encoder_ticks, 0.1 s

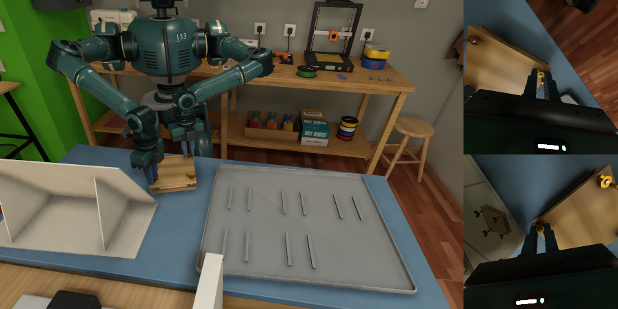R joints 101 15 -123 71 -70 66 170, 552 -98 56, 2 -1 -100, -86 51 -2, 15. L joints 92 18 -104 95 -90 76 -90, 439 29 56, 1 0 -100, -24 97 0, 14. Torso joints 376. Base. Camera 1229 -26 620, -78 21 -59, 25 97 3
3197,2218,652,2856,1256,2798,3979,15,3094,2254,860,3128,1027,2915,1028,14,376,0,0,2048

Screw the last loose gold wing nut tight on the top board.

3198,2218,650,2857,1254,2794,3993,10,3093,2253,862,3128,1031,2916,1018,10,376,0,0,2048
